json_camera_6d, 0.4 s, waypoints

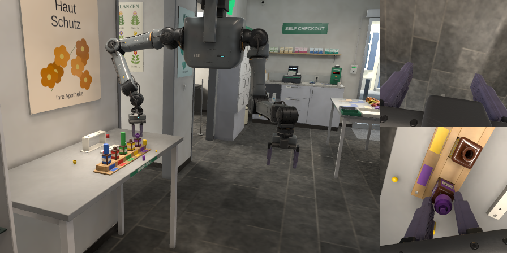R -309 48 1801, -3 97 24, -96 4 -27, 33. L 385 155 1292, -3 97 24, -96 -10 27, 94. Base. Camera 1473, 3 -97 -24
{"right": {"position": [-0.309, 0.048, 1.801], "rotation": [0.274, 0.243, -0.931, -0.961, 0.036, -0.274], "gripper": 0.033}, "left": {"position": [0.385, 0.155, 1.292], "rotation": [-0.287, 0.221, -0.932, -0.957, -0.099, 0.271], "gripper": 0.094}, "base": [0.000, 0.000, 0.000]}

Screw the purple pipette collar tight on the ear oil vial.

{"right": {"position": [-0.309, 0.048, 1.801], "rotation": [0.513, 0.226, -0.828, -0.858, 0.097, -0.505], "gripper": 0.000}, "left": {"position": [0.385, 0.155, 1.292], "rotation": [-0.287, 0.221, -0.932, -0.957, -0.099, 0.271], "gripper": 0.094}, "base": [0.000, 0.000, 0.000]}
